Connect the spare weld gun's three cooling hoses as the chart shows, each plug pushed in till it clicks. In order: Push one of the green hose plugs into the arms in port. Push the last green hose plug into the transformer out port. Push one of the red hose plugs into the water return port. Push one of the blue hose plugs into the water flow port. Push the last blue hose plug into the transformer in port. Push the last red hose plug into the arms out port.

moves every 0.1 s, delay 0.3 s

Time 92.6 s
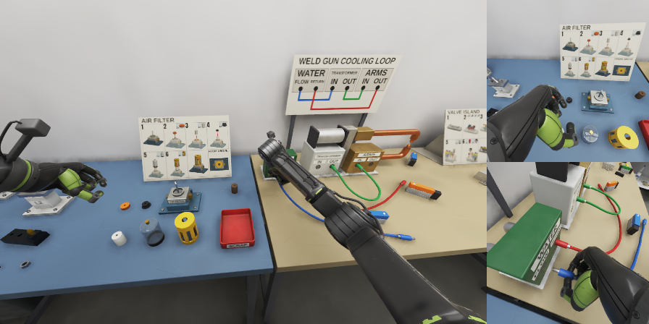C535 R536619390474589538596526506001t518537605i518560607m506545563r490543556l478542551e566589310 L412578326549586514548486413019t517477607i517430607m506457574r490460566l479461559e370576242 E496534

R500500506
R500499504
R501499501
hold
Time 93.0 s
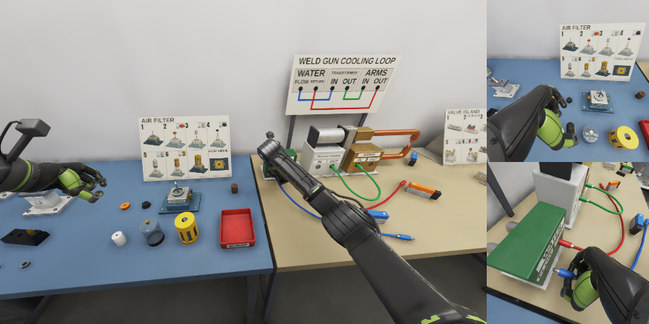C535 R536620393474589537596526506001t518537605i518560607m506545563r490543556l478542551e565589310 L412578326549586514548486413019t517477607i517430608m506457574r490460566l479461559e370576242 E496534

hold
R501499501
R500499503
R500498504
R500498505
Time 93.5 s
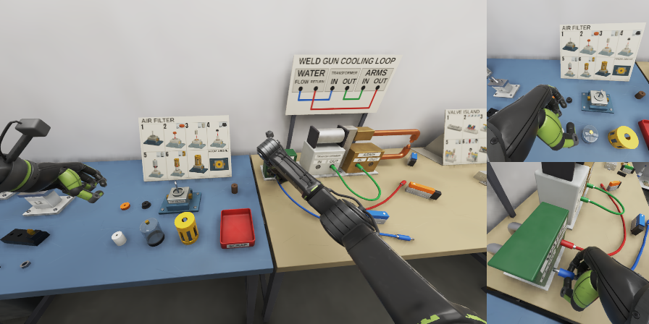C535 R535620394474589537596526506001t518537605i518560607m506545563r490543556l478542551e563588311 L412578326549586514548486413019t517477607i517430607m506457574r490460566l479461559e370576242 E496534

R501498505
R501498505
R501499504
hold
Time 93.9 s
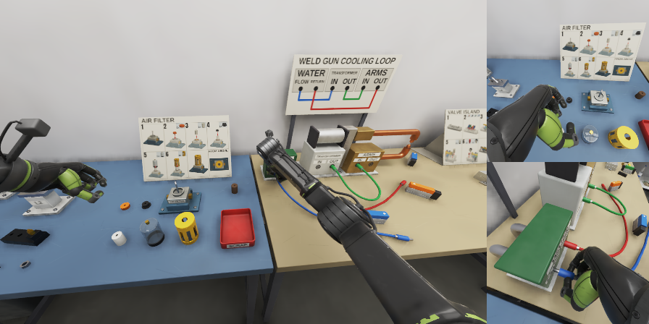C535 R535620396474589537596526506001t517537605i518561607m506545563r490543556l478542551e562586311 L412578326549586514548486413019t517477607i517430607m506457574r490460566l479461559e370576242 E496534

hold
R499498505501502500500
R498497508501504500500
R498496509500505500500
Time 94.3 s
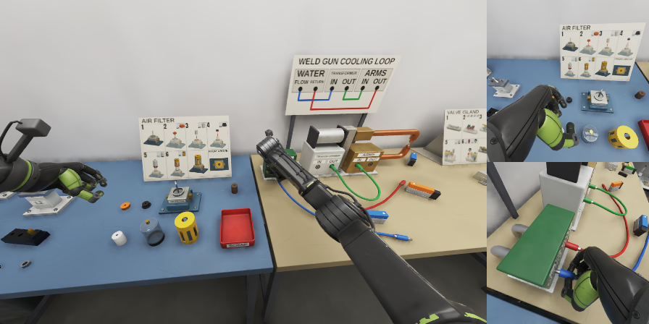C535 R535620397474589537596526506001t516537605i518561607m506545563r490543556l478542551e560585312 L412578327549586514548486413019t517477607i517430607m506457574r490460566l479461559e370576242 E496534

R498496510501504500500
R498496511501503500500
R498496511501503501500
R498496508501503501500
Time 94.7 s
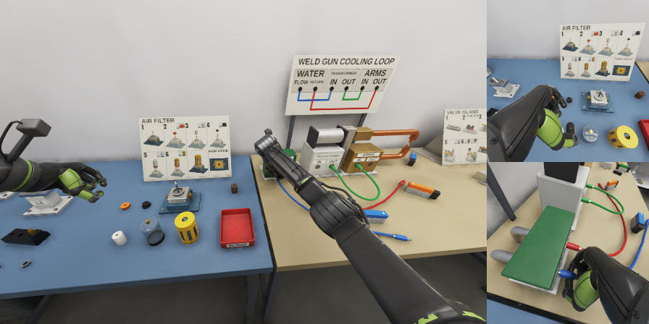C535 R535620400477589538597525500001t514537604i518561607m506545563r490543556l478542551e556583314 L412578327549586514548486413019t517477607i517430607m506457574r490460566l479461559e370576243 E496534

R499496508501502500500
hold
hold
hold
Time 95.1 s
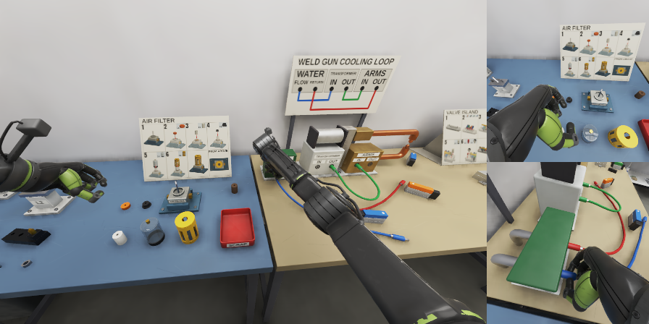C534 R534620401478589540596526495001t513537604i518561607m506545563r490543556l478542551e552580315 L412578327549586514548486413019t517477607i517430608m506457574r490460566l479461559e370576243 E496534

R500498500 L509504499501504500500
R501499495t507518490 L518508496502509499500
R501500495t506512494i503487493m500499502r500499502l500499501 L527512493502514499500
R501498495t504500499i501497498m500498507r500497504l501499503 L532513489503517499500
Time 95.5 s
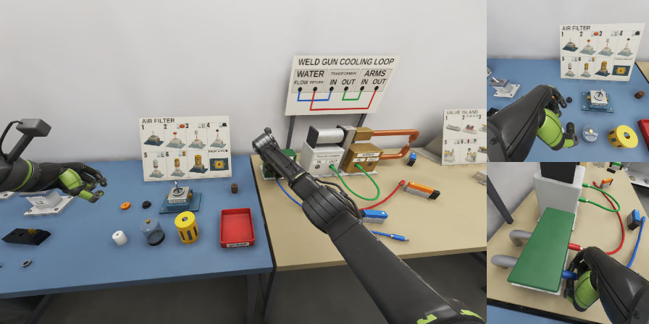C534 R534620401479589540597526494001t513538604i518561607m506545563r490543556l478542551e551579315 L412578327549586514547487413019t517477607i517430607m506457574r490460566l479461559e370576243 E496534

R502492494t502488502i498509501m500500508r500498508l501497506e506497501 L534514487503517499500
R504483493500499500500t501487502i498510500m500500509r500499508l501498507 L534514487504517499500
R507474489501494500500t500487502i497510500 L535514488504518498500
R510471483501488500500t500495500i499504500 L535515488503518498500
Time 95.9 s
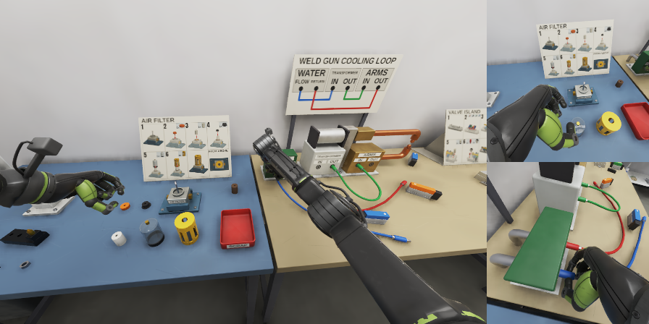C535 R535619399478589540597526495002t516536605i519562607m506544567r490540559l478541553e555582313 L424584322553585506527489404019t517477607i517430607m506457574r490460566l479461559e370579239 E496534

R514473479502485500500i499500500l500500501 L535514489503517499500
R516475477502484500500i500499500 L535514489503517499500
R518480474501484500500i500499500 L535514489503518499500
R518484474501485499500 L534514489503517499500
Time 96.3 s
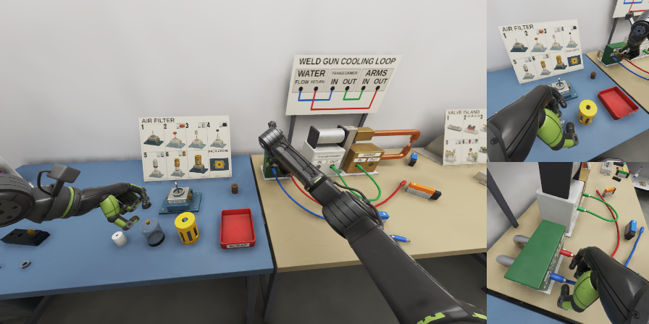C535 R538608394474588539596525507020t517523607i517572608m506544574r490540566l479539559e564583312 L439591317555583495501494400019t517477607i517430607m506457574r490460566l479461559e373586241 E496534

R512491483501490499500 L528512491503514499500
R505496493 L519508493502510499500e509515507
L510504496501505499500
hold
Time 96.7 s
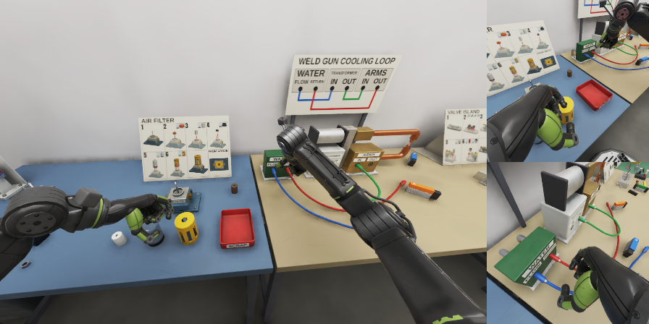C535 R544601384467587536593524529019t517523606i517571608m506544574r490540566l478539559e580586307 L453597313554583485476498403019t517477607i517430607m506457574r490460566l479461559e376593245 E496534

hold
hold
hold
B500497500
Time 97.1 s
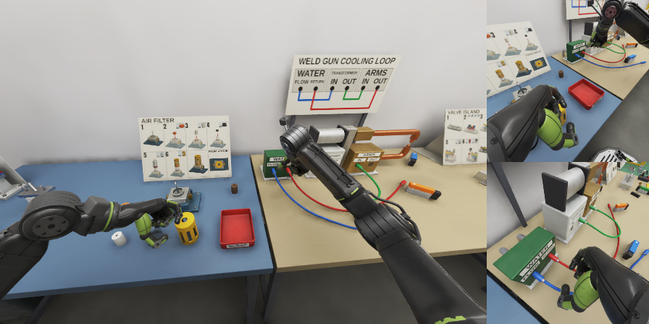C535 R545600383466587535592524530019t517523606i517571608m506544574r490540566l478539559e583587306 L457599311553583483470500405019t517477607i517430608m506457574r490460566l479461559e379597247 E496534

B500491500
B500484500
B501478500
B501472500
B501466501
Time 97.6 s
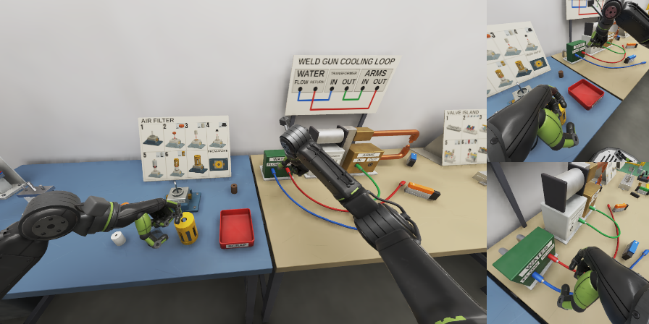C535 R545600383467588535593523530019t517523606i517571608m506544574r490540566l478539559e584587307 L457599311554583483470500405019t517477607i517430607m506457574r490460566l479461559e380597247 E496534

B501461501
B501456500
B501450500
B501446501
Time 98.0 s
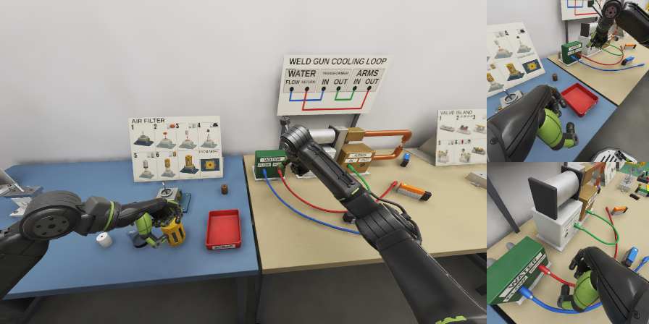C535 R545600383466587535592524530019t517523606i517571608m506544574r490540566l478539559e584587306 L457599311554583483470500405019t517477607i517430607m506457574r490460566l479461559e380597247 E496534

B501442501
B501438500
B501435500
B502433501
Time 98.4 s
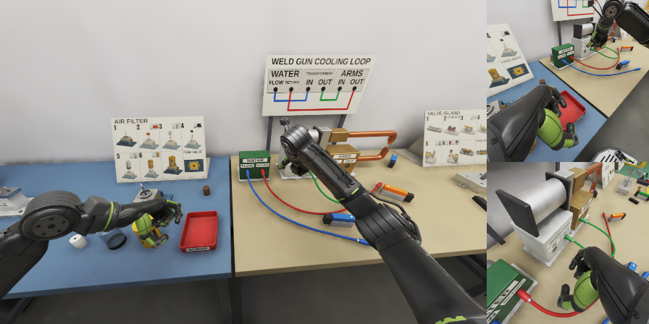C535 R545600383466587535592524530019t517523606i517571608m506544574r490540566l478539559e583587307 L457599311554583483470500405019t517477607i517430607m506457574r490460566l479461559e379597247 E496534

B502431501
B502429500
B501429500
B501429501
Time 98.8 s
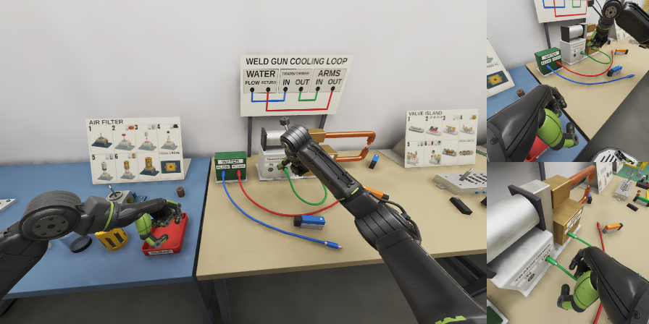C535 R545600383466587535592524530019t517523606i517571608m506544574r490540566l478539559e583587307 L457599311553583483470500405019t517477607i517430607m506457574r490460566l479461559e379597247 E496534

B502429501
B502429501
B502430500
B501433500
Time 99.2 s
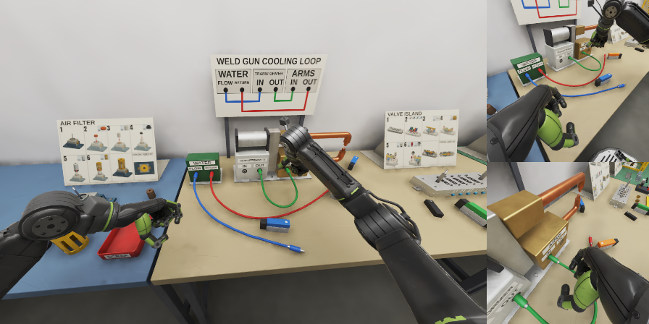C535 R544600383466587535592524530019t517523606i517571608m506544574r490540566l478539559e582587306 L457599311553583483470500405019t517477607i517430607m506457574r490460566l479461559e379597247 E496534

B501436501
B501439501
B501443500
B501446500
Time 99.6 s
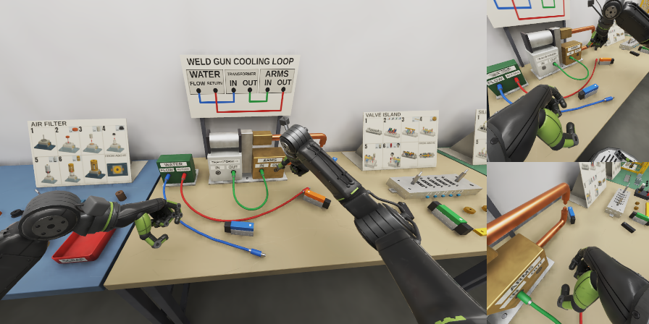C535 R544600383466587535592524530019t517523606i517571608m506544574r490540566l478539559e582587306 L456599311553583483470500405019t517477607i517430607m506457574r490460566l479461559e378597247 E496534

B502451501
B502456501
B501461500
B500467500
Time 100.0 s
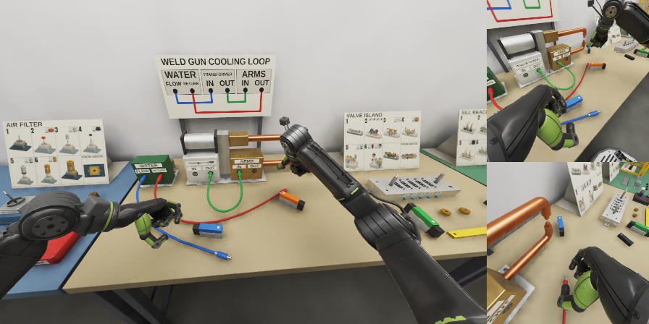C535 R544600383466587535592524530019t517523606i517571608m506544574r490540566l478539559e582587307 L457599311553583483470500405019t517477607i517430607m506457574r490460566l479461559e378597247 E496534

B500473500
B501479500
B501485500
B500492500
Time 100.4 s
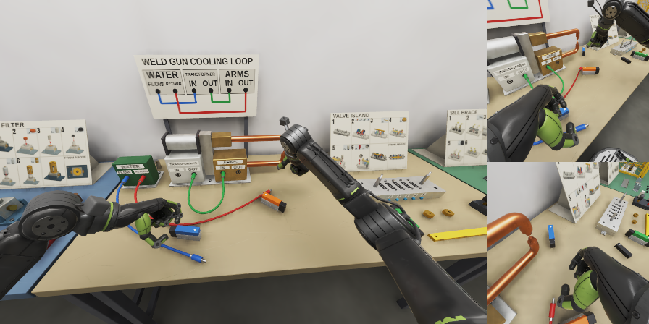C535 R544601383466587535592524530019t517523606i517571608m506544574r490540566l478539559e582587306 L456599311553583483470500405019t517477607i517430608m506457574r490460566l479461559e378597247 E496534

hold
hold
hold
hold
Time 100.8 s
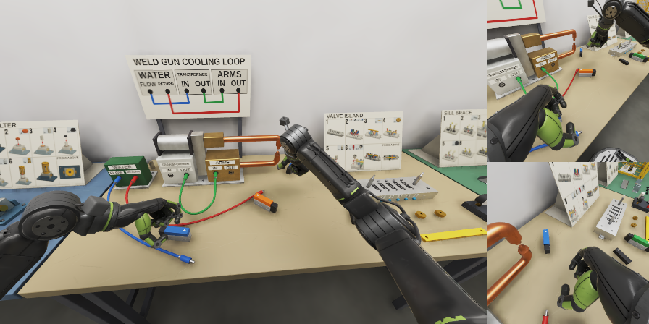C535 R544601383466587535592524530019t517523606i517571608m506544574r490540566l478539559e582587306 L456599311553583483470500405019t517477607i517430607m506457574r490460566l479461559e378597247 E496534

hold
hold
hold
hold
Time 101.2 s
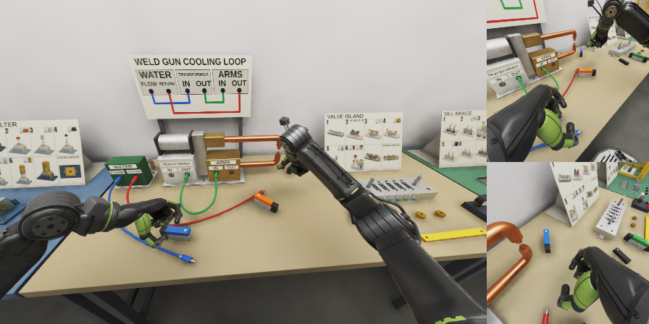C535 R545600383466587535592524530019t517523606i517571608m506544574r490540566l478539559e583587307 L457599311554583483470500405019t517477607i517430607m506457574r490460566l479461559e379597247 E496534

R509493488501494500500 L499515495500500501500
R517488476502487500500 L497530491501500502500
R522486471502484500500 L498537490501500503500
R520487473501485500500 L499537493501501503500
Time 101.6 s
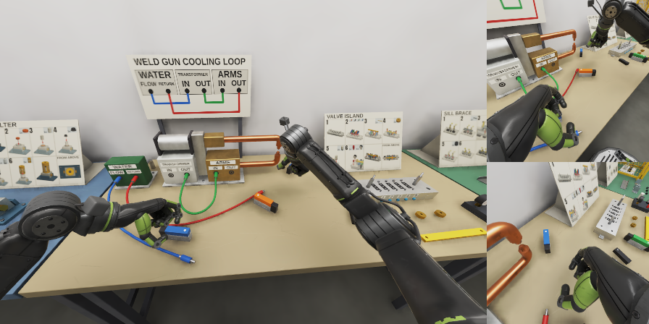C535 R545600383466587535592524530019t517523606i517571608m506544574r490540566l478539559e583587307 L457599311553583483470500405019t517477607i517430608m506457574r490460566l479461559e379597247 E496534

R512492484500491500500 L500538497501501502500
L500536499501500502500
L499522499
L500508499
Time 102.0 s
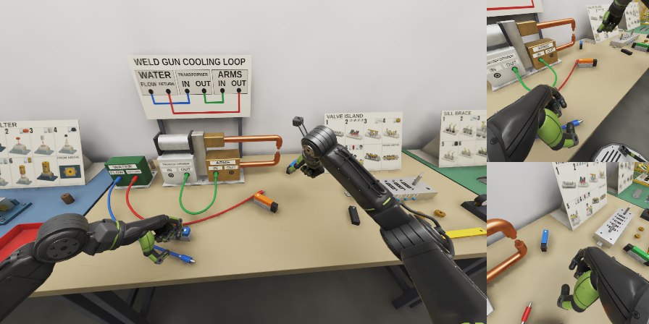C535 R552595373460587530585522548019t517523606i517571608m506544574r490540566l478539559e596588299 L455614309551585483469500405019t517477607i517430607m506457574r490460566l479461559e378600238 E496534

hold
R501498498501500500500
hold
hold
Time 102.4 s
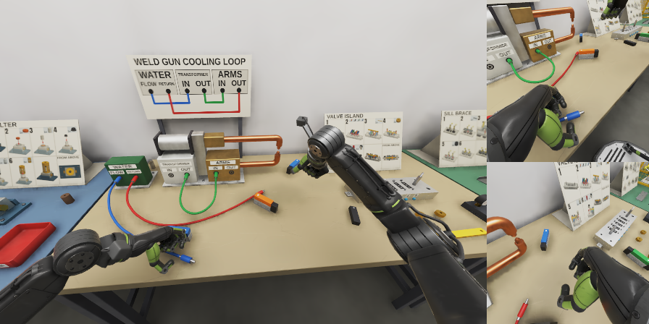C535 R553595371459587529583522551019t517523606i517571608m506544574r490540566l478539559e598588298 L455624308549586484469500405019t517477607i517430607m506457574r490460566l479461559e380603234 E496534

hold
hold
hold
R500499499
hold
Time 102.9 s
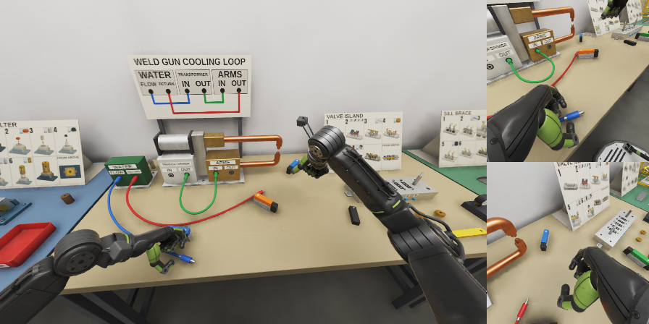C535 R553594371459586530583522551019t517523606i517571608m506544574r490540566l478539559e598588298 L455624308549586484469500405019t517477607i517430607m506457574r490460566l479461559e380603234 E496534

hold
L504508499500499501500
L507518499501497502500
L506522499501498502500
R500499499 L503521499
L501513500
L500505499
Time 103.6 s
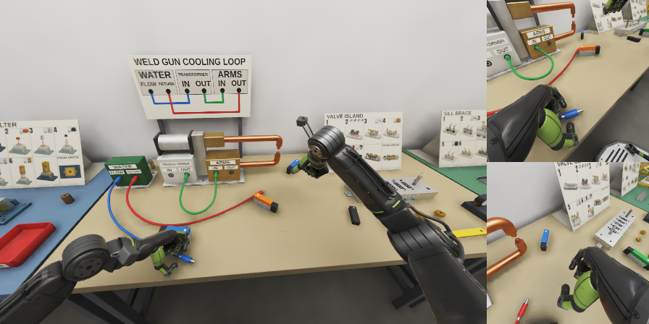C535 R553595371459586530583522551019t517523606i517571608m506544574r490540566l478539559e598588298 L457629308548587486471500404019t517477607i517430608m506457574r490460566l479461559e381605233 E496534

Lt501495500i501505500r500500501
hold
Li500505500
Lt500498500i500499500
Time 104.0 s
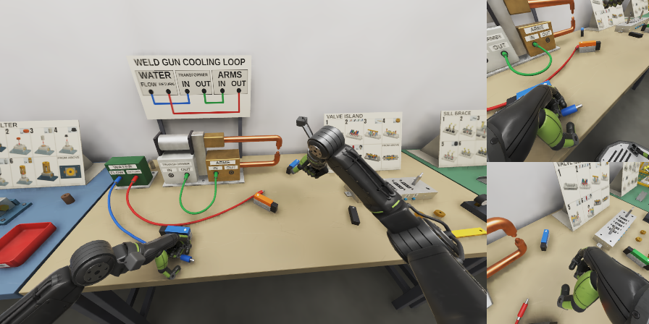C535 R553595372459586530583522551019t517523606i517571608m506544574r490540566l478539559e597588299 L457633309547587487471501404019t517477607i517430608m506457573r490460565l479461559e382607233 E496534

Lt500498500i500499500
hold
Lt500497500
Lt500497500
hold
Lt500498500
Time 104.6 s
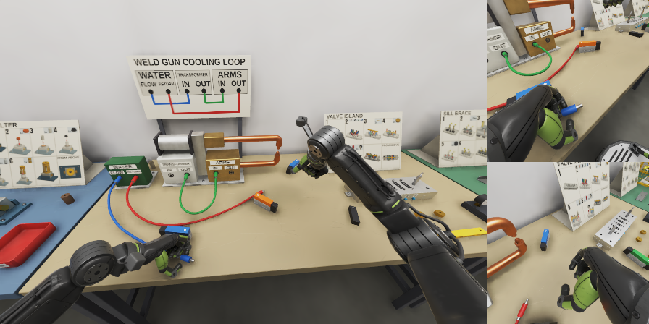C535 R553595372459586530583522551019t517523606i517571608m506544574r490540566l478539559e597588299 L457633309547587487471501404011t518471607i517432608m506457573r490460565l479461559e382607232 E496534

hold
Lt500498500
Lt499502500i500501500
Lt499501499i500503499m500500501r500499500
Lt500498498i501506498m500500498r500499498l500500498
Lt500494497i501508497m500500497r500500497l500500497
Lt501494497i501507497m500500497r500500497l501500497
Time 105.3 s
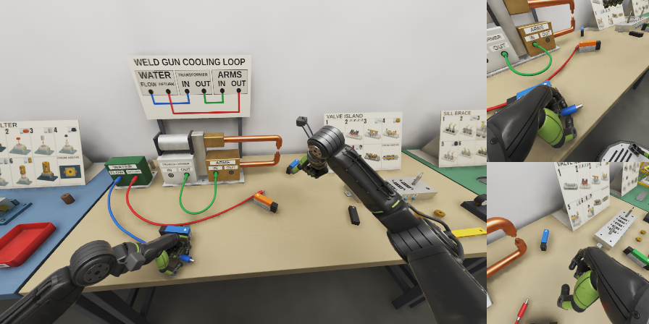C535 R553595372459586530583522551019t517523606i517571608m506544574r490540566l478539559e597588299 L457633309547587487471501404008t518467607i517432608m506457573r490460565l479461559e382607232 E496534

L500502498t501495498i501505498m500500497r500500497l501499497
Lm500500497r500500497
Lt500496499i501505499m500500497l500500498
R500499499 Lt500495499m500500497r500499497l500500498
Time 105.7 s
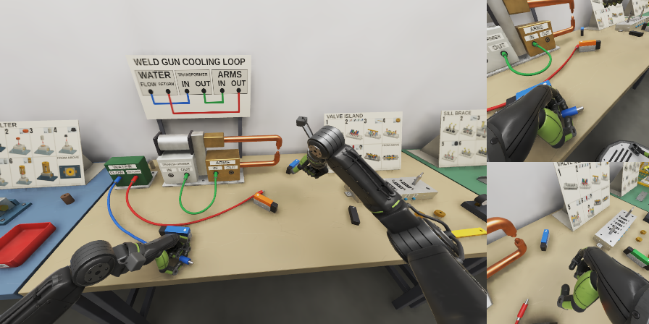C535 R553595371459586530583522551019t517523606i517571608m506544574r490540566l478539559e597588298 L457634309547587487471501404003t518465604i518438606m506457570r490460562l479461557e382607232 E496534

Li501506498m500500497l500500498
Lt500494498m500499498l500499498
Lm500499498r500499498l500499498
Lm500499499
